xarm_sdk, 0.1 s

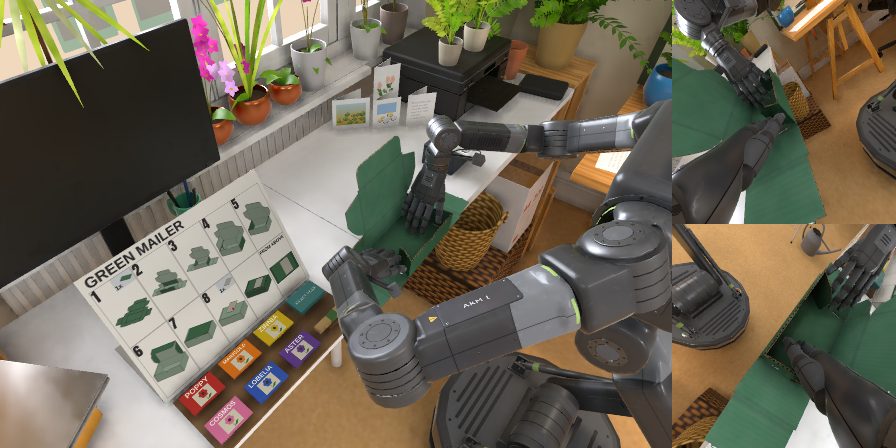R 464 -125 779, 3 -48 -87, -4 87 -48, 29, tips 56 104 74, 27 143 97, 4 153 102, -18 145 97, -40 123 85. L 432 194 740, 1 -7 -100, -15 99 -7, 29, tips 56 -104 74, 27 -143 98, 4 -153 102, -18 -145 97, -40 -123 85. Base. Camera 52 760 1609, 48 -54 -69, -76 -65 -2
right.set_servo_cartesian([464.1, -124.7, 779.1, -151.0, 0.4, -177.2])
right.set_gripper_position(261)
right.move_thumb(55.9, 103.8, 74.1)
right.move_index(26.8, 143.2, 97.2)
right.move_middle(4.5, 153.3, 101.8)
right.move_ring(-17.5, 145.1, 97.4)
right.move_little(-39.8, 122.7, 85.0)
left.set_servo_cartesian([431.5, 194.4, 740.1, -175.8, 0.2, -171.2])
left.set_gripper_position(258)
left.move_thumb(55.7, -104.1, 74.1)
left.move_index(26.7, -143.2, 97.6)
left.move_middle(4.0, -153.3, 101.6)
left.move_ring(-17.6, -145.0, 97.4)
left.move_little(-39.6, -123.1, 85.4)
base.move(0.0, 0.0, 0.0)

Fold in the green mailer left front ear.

right.set_servo_cartesian([462.7, -129.4, 772.5, -147.8, -0.1, -177.5])
right.set_gripper_position(126)
right.move_thumb(56.5, 103.8, 74.0)
right.move_index(26.8, 142.7, 97.3)
right.move_middle(3.3, 142.8, 112.0)
right.move_ring(-18.3, 144.8, 97.8)
right.move_little(-39.9, 122.7, 84.9)
left.set_servo_cartesian([433.6, 192.3, 740.6, -176.0, 0.0, -172.1])
left.set_gripper_position(252)
left.move_thumb(55.2, -104.0, 73.8)
left.move_index(26.8, -144.8, 94.9)
left.move_middle(4.0, -153.2, 101.5)
left.move_ring(-17.7, -144.8, 97.6)
left.move_little(-39.5, -123.2, 85.5)
